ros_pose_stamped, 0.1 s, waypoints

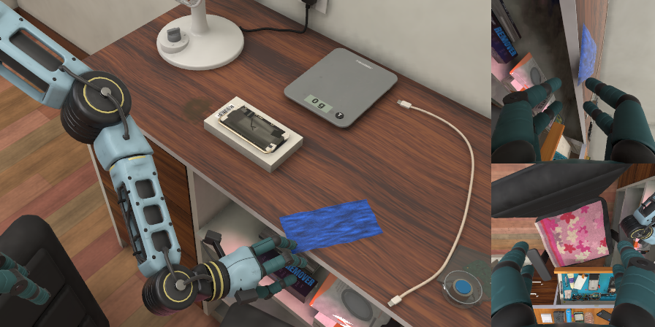R 533 12 306, 0 0 -100, 0 100 0, 112, tips 19 -66 131, 19 66 131, -19 66 131, -19 -66 131. L 619 422 0, 35 87 -35, 13 32 94, 30, tips 19 23 131, 19 -23 131, -19 -23 131, -19 22 131. Camera 860 32 786, -43 49 -76, 75 67 1
right_pose: {position: {x: 0.5332, y: 0.0117, z: 0.3061}, orientation: {x: 0.000, y: -1.000, z: 0.001, w: 0.001}}
right_gripper: {position: 0.1117}
right_thumb: {thumb_x: 0.0186, thumb_y: -0.0658, thumb_z: 0.1312}
right_index: {index_x: 0.0186, index_y: 0.0657, index_z: 0.1312}
right_middle: {middle_x: -0.0186, middle_y: 0.0657, middle_z: 0.1312}
right_ring: {ring_x: -0.0186, ring_y: -0.0657, ring_z: 0.1312}
left_pose: {position: {x: 0.6193, y: 0.4221, z: -0.0003}, orientation: {x: 0.157, y: 0.805, z: 0.562, w: 0.110}}
left_gripper: {position: 0.0299}
left_thumb: {thumb_x: 0.0186, thumb_y: 0.0232, thumb_z: 0.1315}
left_index: {index_x: 0.0186, index_y: -0.0229, index_z: 0.1308}
left_middle: {middle_x: -0.0186, middle_y: -0.0229, middle_z: 0.1308}
left_ring: {ring_x: -0.0186, ring_y: 0.0223, ring_z: 0.1308}

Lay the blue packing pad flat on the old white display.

right_pose: {position: {x: 0.5332, y: 0.0120, z: 0.3061}, orientation: {x: 0.000, y: -1.000, z: 0.000, w: 0.001}}
left_pose: {position: {x: 0.6227, y: 0.4303, z: -0.0003}, orientation: {x: 0.161, y: 0.804, z: 0.562, w: 0.112}}
left_gripper: {position: 0.0145}
left_thumb: {thumb_x: 0.0186, thumb_y: 0.0174, thumb_z: 0.1299}
left_index: {index_x: 0.0186, index_y: -0.0161, index_z: 0.1297}
left_middle: {middle_x: -0.0186, middle_y: -0.0160, middle_z: 0.1297}
left_ring: {ring_x: -0.0186, ring_y: 0.0160, ring_z: 0.1297}
